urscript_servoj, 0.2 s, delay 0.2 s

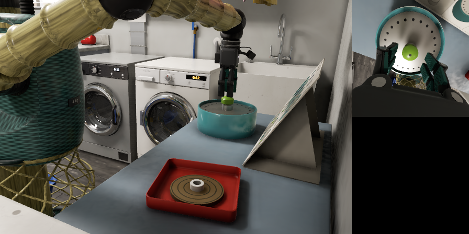R joints 115 7 76 88 -64 -81 76, 695 204 148, 0 0 -100, 0 -100 0, 67. Torso joints 455. Camera 840 -811 379, -30 90 -32, 95 32 2
servoj([2.0130, 0.1217, 1.3241, 1.5316, -1.1215, -1.4171, 1.3207])
rq_move(102)
set_torso([0.455])

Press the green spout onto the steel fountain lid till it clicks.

servoj([2.0800, 0.1831, 1.3674, 1.7065, -1.0878, -1.4157, 1.4349])
rq_move(49)
